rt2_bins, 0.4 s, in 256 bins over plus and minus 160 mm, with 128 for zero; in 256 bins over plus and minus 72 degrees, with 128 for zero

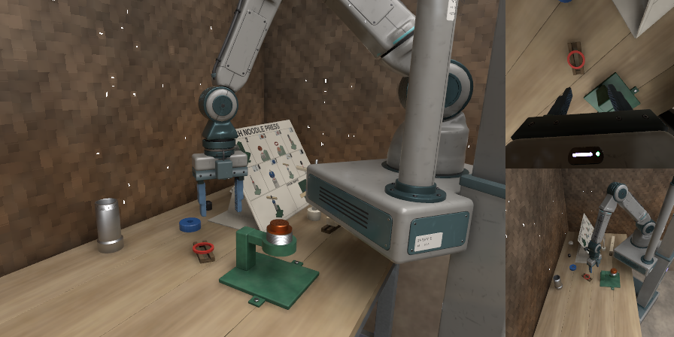R 200 406 127, 0 -1 -100, 2 -100 1, 68. Base. Camera -492 561 390, 92 -30 -24, -31 -95 0

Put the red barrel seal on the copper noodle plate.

0 158 150 84 128 128 128 97 128 128 128
